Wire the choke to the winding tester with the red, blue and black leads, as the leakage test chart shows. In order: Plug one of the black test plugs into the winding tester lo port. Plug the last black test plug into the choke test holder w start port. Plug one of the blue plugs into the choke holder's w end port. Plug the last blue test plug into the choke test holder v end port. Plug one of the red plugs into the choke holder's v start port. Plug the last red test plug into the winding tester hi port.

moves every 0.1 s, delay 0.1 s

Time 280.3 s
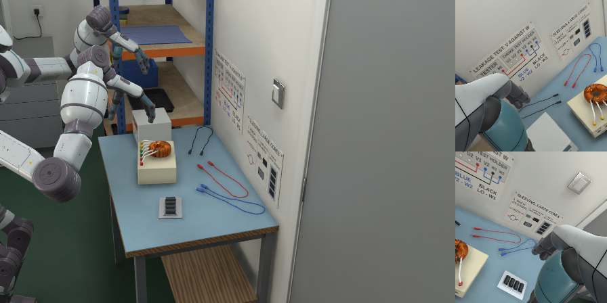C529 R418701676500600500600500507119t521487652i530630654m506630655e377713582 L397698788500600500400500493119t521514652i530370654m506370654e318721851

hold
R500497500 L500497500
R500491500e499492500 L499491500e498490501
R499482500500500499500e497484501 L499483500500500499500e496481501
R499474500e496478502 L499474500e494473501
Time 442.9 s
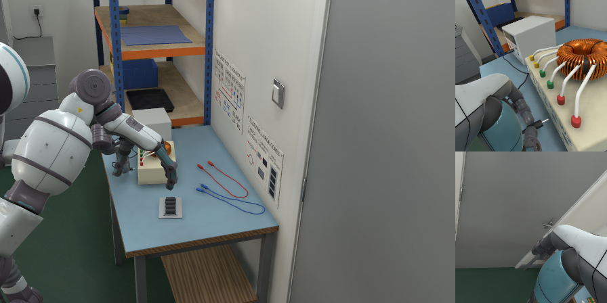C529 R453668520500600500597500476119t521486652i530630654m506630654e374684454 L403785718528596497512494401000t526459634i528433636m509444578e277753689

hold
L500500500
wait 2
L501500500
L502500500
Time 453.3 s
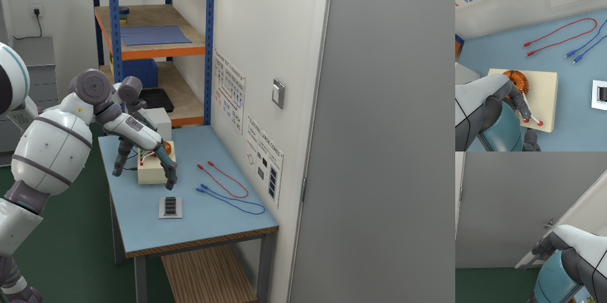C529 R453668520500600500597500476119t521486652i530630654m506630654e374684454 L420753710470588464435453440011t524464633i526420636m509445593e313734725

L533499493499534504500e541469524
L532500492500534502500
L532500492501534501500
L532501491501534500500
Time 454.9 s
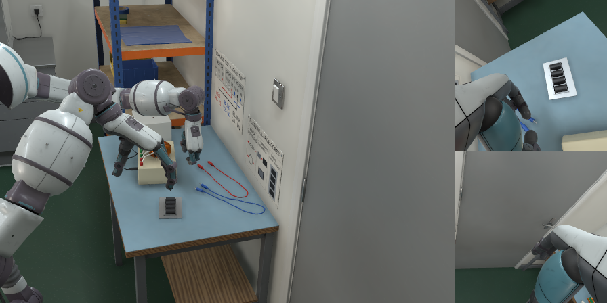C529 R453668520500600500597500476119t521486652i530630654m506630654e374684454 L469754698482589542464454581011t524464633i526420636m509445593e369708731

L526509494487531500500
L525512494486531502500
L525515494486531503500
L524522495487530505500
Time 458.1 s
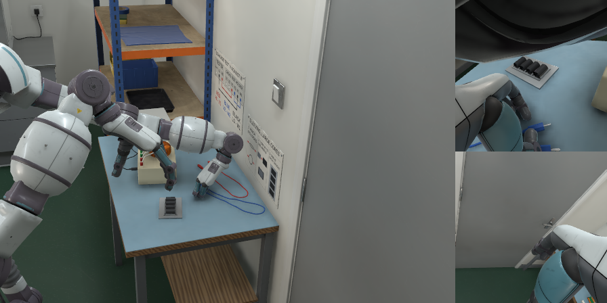C529 R453668520500600500597500476119t521486652i530630654m506630654e374685454 L483794694477594524545488589006t525461633i526423636m509445593e407712691

Lt498499501i500505500
Lt498498501i500505500
Lt499497501i501505500
Lt499496501i501505500
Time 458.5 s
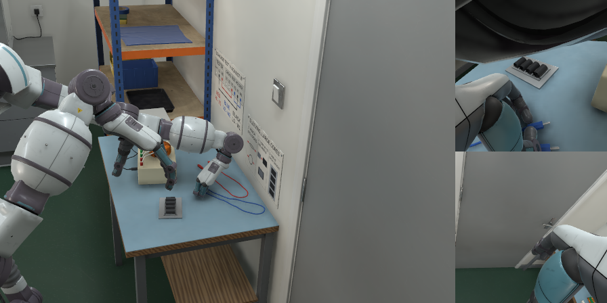C529 R453668520500600500597500476119t521486652i530630654m506630654e374684454 L483794694477594524545489589001t525459633i527429636m509445593e407712691

Lt499500500i500501499
Lt500495497i501506496m500500498
Lt500490494i502511493m500501496
Lt501486493i503514491
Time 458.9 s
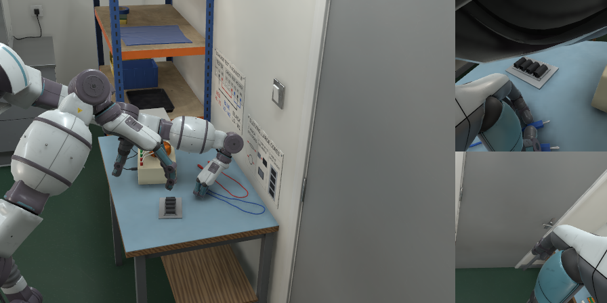C529 R453668520500600500597500476119t521486652i530630654m506630654e374684454 L483794694477594523545489589000t526457633i527431636m509445592e407712691

Lm500500496
L499502500t500485493i502515491m500500496
L499498501i502515491m500500496
L499491501m500500496
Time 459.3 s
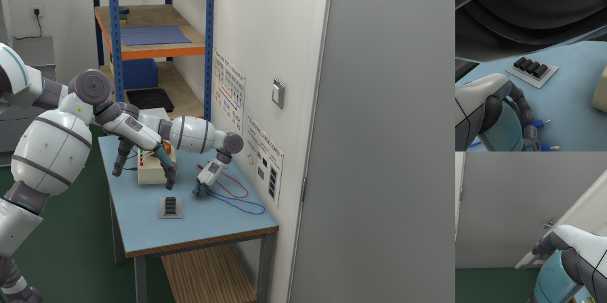C529 R453668520500600500597500476119t521486652i530630654m506630654e374684454 L483794694477594523545489589000t526457633i531431636m509446587e407712691

L500482501t502487494i498514492m500500496
L498475500500498500500t503491496i502510495m500500496
L491470499501491498500t502494497i502507496m500500496e476501530
L483468499503483497500t502493497i502508495m500499497e461500546
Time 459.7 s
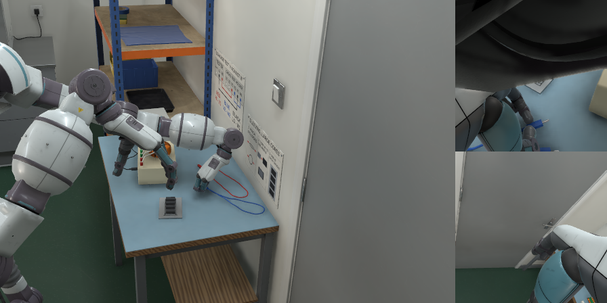C529 R453668520500600500597500476119t521486652i530630654m506630654e374684454 L483787694476594523544489589000t524457633i527431636m509446581e405712695

L477475500504476496500t502491496i502509494e451502551
L475485500504471496500t502489496i501511494m500499499
L476494499504468496500t502488495i502512493m500499500
L478495499505468496500t503487494i503513492
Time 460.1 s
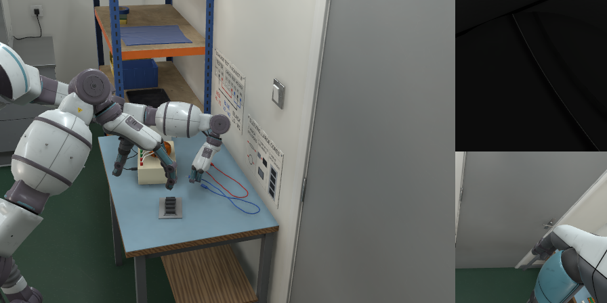C529 R453668520500600500597500476119t521486652i530630654m506630654e374685454 L475777694475594522515481597000t524457633i527431636m509445578e388713714

L479498499506468497500t503485493i503515491
L478500499506468498500i500515490
L478500499505468499500
L478500500505468500500t503486493
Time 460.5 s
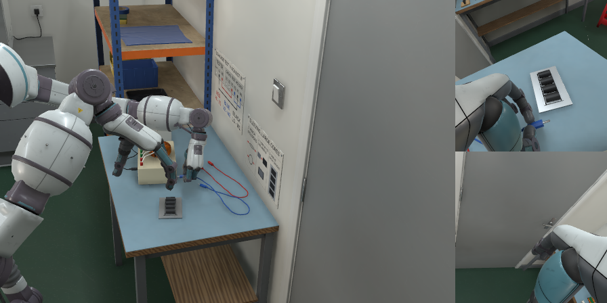C529 R453668520500600500597500476119t521486652i530630654m506630654e374684454 L466776693471594519471473592000t524456633i528431637m509444579e369713727

L479499500505467500500
L479499499505467500500
L478499499503468501500
L478499499502468501500
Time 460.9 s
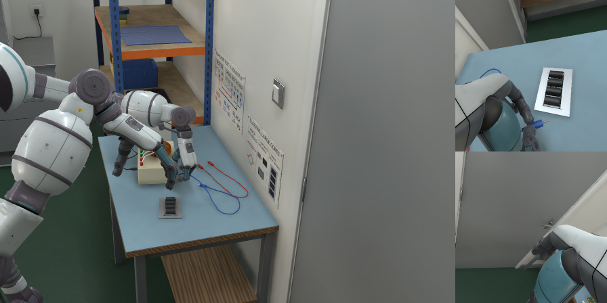C529 R453668520500600500597500476119t521486652i530630654m506630654e374684454 L457775693464593511434466567000t524456633i528431636m509444579e354708737

R500500500 L478499499501468500500
L478499498500468499500
L477500498499468498500e459505504
L477500498499468498500e457514498
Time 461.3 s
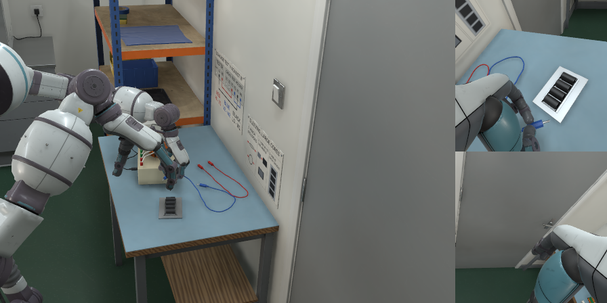C529 R453668520500600500597500476119t521486652i530630654m506630654e374684454 L448775692462592496412465531000t524456633i528431636m509444579e341704743

L477500498500468498500e458519494
L477499497500468498500
L476500496500468498500
L477499495501468498500
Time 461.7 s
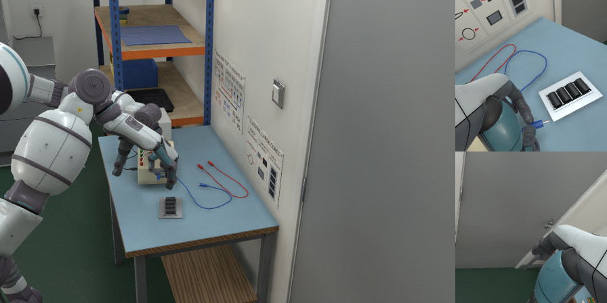C529 R453668520500600500597500476119t521486652i530630654m506630654e374685454 L439774691471593479406468489000t524456633i528431636m509444579e323711742

L477499494501468498500
L477500494501469498500
L477500494502469499500
L477500494502468499500
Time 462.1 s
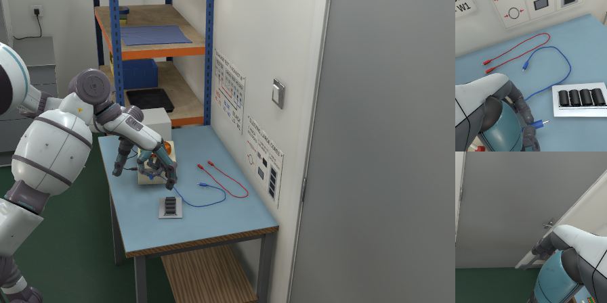C529 R453668520500600500597500476119t521486652i530630654m506630654e374684454 L430774689487594469419472449000t524456633i528431636m509444579e308722735

L478500494502468499500
L478501493503468498500
L478500494504469498500
L478500494505469498500e492526471
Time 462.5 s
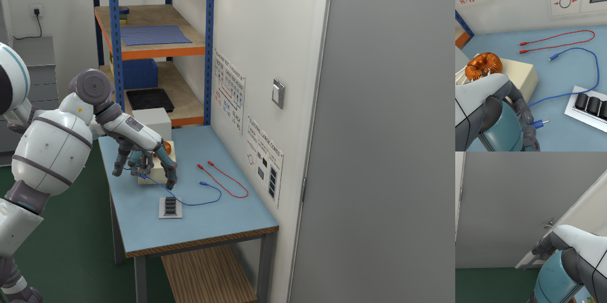C529 R453668520500600500597500476119t521486652i530630654m506630654e374684454 L422773687504595469449475418000t525456633i528431636m509444579e299734724

L478500496507469497500e496524472
L478500497509469497500e498526468
L475501500511471497500e497527463
L475499503514473497500e495522470
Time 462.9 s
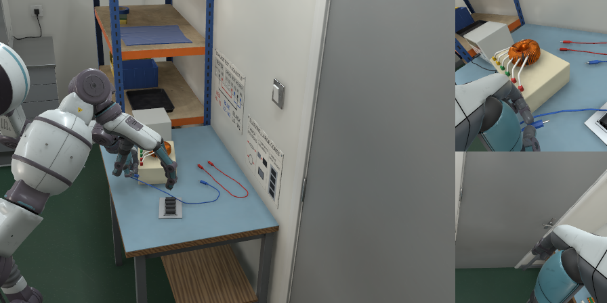C529 R453668520500600500597501476119t521486652i530630654m506630654e374685454 L413773688521596482488485402000t525456633i528431636m509444579e294744711

L469503514520479497500e488505488
L468504525524485497500e477496495
L472507532521493498500e466496488
L480511532515498499500e464501477
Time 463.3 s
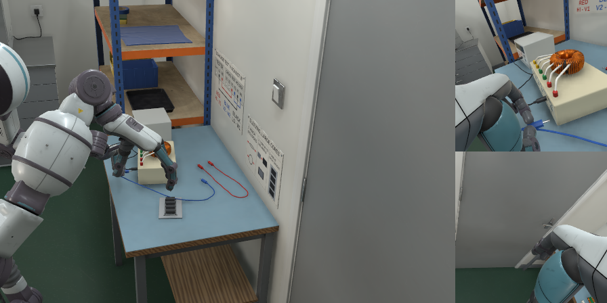C529 R453668520500600500597500476119t521486652i530630654m506630654e374684454 L402773695530594514519509402000t525456633i528431636m509444579e287747704

L492520527509500500500e475506474
L505526518505500500500t504486493
L512525509
L512520503
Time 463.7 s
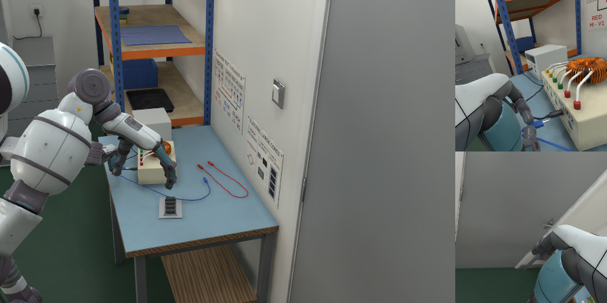C529 R453667520500600500597500476119t521486652i530630654m506630654e374684454 L398779708531591528522522405000t525456633i528431636m509444579e277749696

L508511501
Lt500488494i502513493
Lt499492496i501509495m500500499
L500500499500501500500
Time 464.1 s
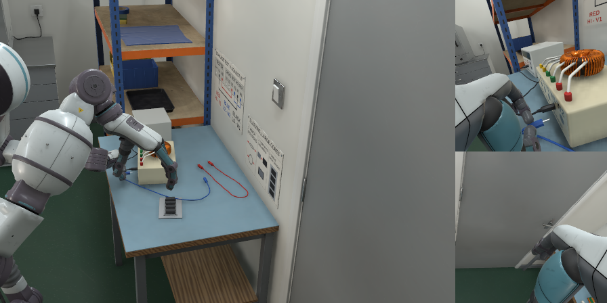C529 R453668520500600500597500476119t521486652i530630654m506630654e374684454 L401784709531591529521523405000t525456633i528431636m509444579e279750695

hold
L500501500
L502500500500500501500
L505500500499501504500
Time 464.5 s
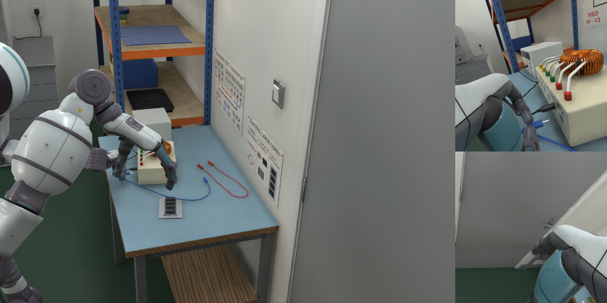C529 R453668520500600500597500476119t521486652i530630654m506630654e374684454 L401784708531591529521523405000t524456634i527431637m509444578e279750695

L508499500499502506500
L508499500499501506500
L506500500499501504500
hold
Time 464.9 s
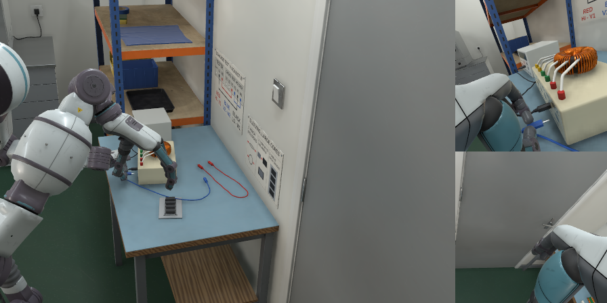C529 R453668520500600500597500476119t521486652i530630654m506630654e374684454 L403784708525593528518524404000t524457634i527431637m509444578e284751696

hold
hold
hold
L501500500
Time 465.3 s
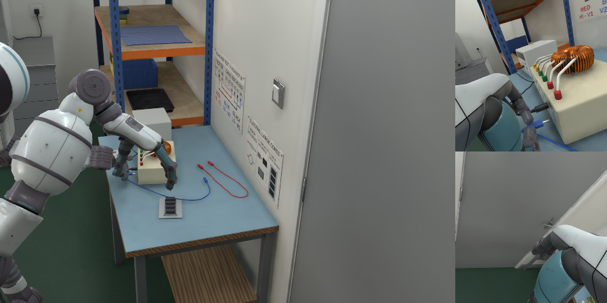C529 R453668520500600500597500476119t521486652i530630654m506630654e374684454 L404784708524593527517523404000t524457634i527431637m509444578e285751696

L503500501
L504500502
L505500502e506500504
L504501501
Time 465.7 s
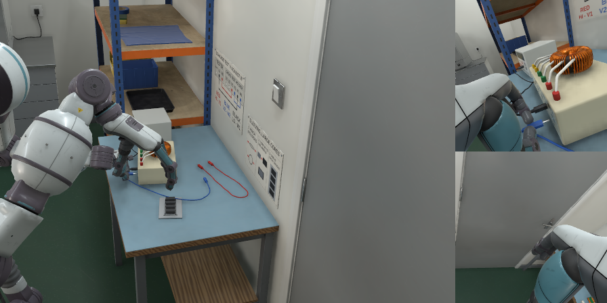C529 R453668520500600500597500476119t521486652i530630654m506630654e374684454 L405784708524593527517523404000t524457634i527431637m509444578e286751697

L503501500
L503500500
L503499501
L502500501
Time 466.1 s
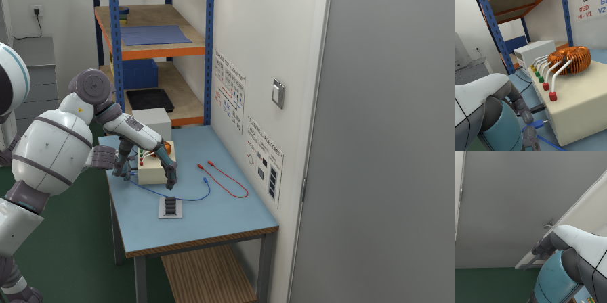C529 R453668520500600500597500476119t521486652i530630654m506630654e374684454 L406784709524593527517523404000t524457634i527431637m509444578e287752697

L503500501t501491496i502510495m500500501
L504500500t502489495i502511494
L500500500t503488495i503513493
Lt503487494i503514492
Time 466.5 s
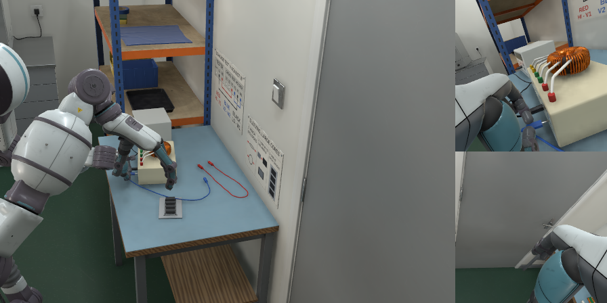C529 R453668520500600500597500476119t521486652i530630654m506630654e374684454 L407784709524593527517523404000t523457633i527431637m509444578e288752697

hold
hold
hold
hold
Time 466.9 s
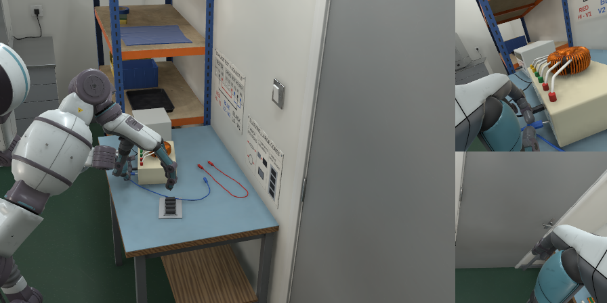C529 R453668520500600500597500476119t521486652i530630654m506630654e374684454 L407784709524593527517523404000t524456634i529432637m509444579e287752697

L499499500t503486493i501514491
L496499499t503484492i501516490
L494498499
L494498500t503487494i503513492
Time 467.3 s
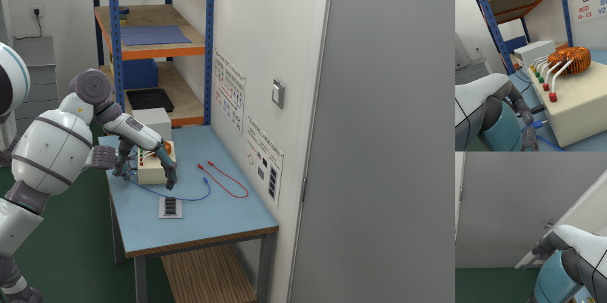C529 R453668520500600500597500476119t521486652i530630654m506630654e374684454 L406784709524593527517523404000t523456634i527432637m509444579e287752697

Lt503491496i502509494m500500499
Lt503492497i501509495
hold
Lt502492496
